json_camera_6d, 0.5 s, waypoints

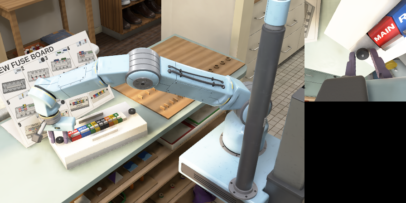R -332 129 1306, 1 81 59, 100 2 -3, 33. Base. Camera 948, -1 -81 -59
{"arm": {"position": [-0.332, 0.129, 1.306], "rotation": [0.035, -0.590, 0.807, 0.999, 0.016, -0.032], "gripper": 0.033}, "base": [0.000, 0.000, 0.000]}

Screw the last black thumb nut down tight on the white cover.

{"arm": {"position": [-0.324, 0.136, 1.295], "rotation": [-0.844, -0.310, 0.437, 0.536, -0.505, 0.677], "gripper": 0.033}, "base": [0.000, 0.001, 0.000]}
